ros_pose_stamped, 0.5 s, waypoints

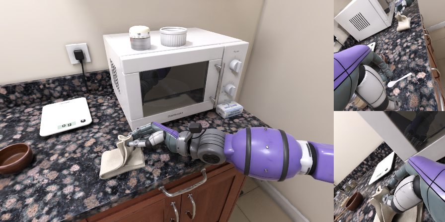R 530 -93 66, 12 97 -21, 99 -13 -2, 0, tips 17 44 122, 21 60 126, 4 56 125, -12 53 122. L 480 408 153, 3 -6 -100, -42 90 -7, 44, tips 15 -17 124, 21 -77 125, 4 -76 126, -13 -77 122. Camera 170 -37 413, 75 -35 -56, -42 -91 0
right_pose: {position: {x: 0.5296, y: -0.0933, z: 0.0658}, orientation: {x: -0.587, y: -0.511, z: -0.467, w: 0.420}}
right_gripper: {position: 0.0000}
right_thumb: {thumb_x: 0.0174, thumb_y: 0.0440, thumb_z: 0.1217}
right_index: {index_x: 0.0214, index_y: 0.0600, index_z: 0.1255}
right_middle: {middle_x: 0.0038, middle_y: 0.0562, middle_z: 0.1247}
right_ring: {ring_x: -0.0125, ring_y: 0.0529, ring_z: 0.1216}
left_pose: {position: {x: 0.4801, y: 0.4075, z: 0.1532}, orientation: {x: -0.215, y: 0.976, z: -0.034, w: 0.007}}
left_gripper: {position: 0.0443}
left_thumb: {thumb_x: 0.0146, thumb_y: -0.0172, thumb_z: 0.1243}
left_index: {index_x: 0.0211, index_y: -0.0767, index_z: 0.1252}
left_middle: {middle_x: 0.0036, middle_y: -0.0763, middle_z: 0.1255}
left_ring: {ring_x: -0.0125, ring_y: -0.0766, ring_z: 0.1217}

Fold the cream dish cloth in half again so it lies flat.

right_pose: {position: {x: 0.5309, y: -0.0928, z: 0.0658}, orientation: {x: -0.588, y: -0.510, z: -0.467, w: 0.420}}
right_gripper: {position: 0.0189}
right_thumb: {thumb_x: 0.0155, thumb_y: 0.0259, thumb_z: 0.1247}
right_index: {index_x: 0.0214, index_y: 0.0681, index_z: 0.1256}
right_middle: {middle_x: 0.0037, middle_y: 0.0684, middle_z: 0.1257}
right_ring: {ring_x: -0.0125, ring_y: 0.0675, ring_z: 0.1216}
left_pose: {position: {x: 0.4801, y: 0.4077, z: 0.1531}, orientation: {x: -0.215, y: 0.976, z: -0.034, w: 0.007}}
left_gripper: {position: 0.0445}
left_thumb: {thumb_x: 0.0147, thumb_y: -0.0171, thumb_z: 0.1243}
left_index: {index_x: 0.0211, index_y: -0.0768, index_z: 0.1251}
left_ring: {ring_x: -0.0125, ring_y: -0.0765, ring_z: 0.1217}
